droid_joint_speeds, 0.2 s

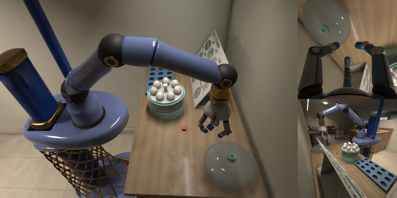R joints 19 46 21 72 -16 66 -126, 622 -69 179, -1 0 -100, -63 78 1, 45, tips 0 -31 147, 27 15 147, -26 15 146. Torso joints 565. Base. Camera 518 -543 780, -20 72 -67, 98 15 -13

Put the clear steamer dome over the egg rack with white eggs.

[-0.04, 0.60, -0.15, -1.10, 0.03, 0.45, 0.11, 0.68, 0.000, 0.000, 0.000, 0.000, 0.000, 0.000, 0.000, 0.000, 0.000, 0.000, 0.000, 0.000, 0.00]
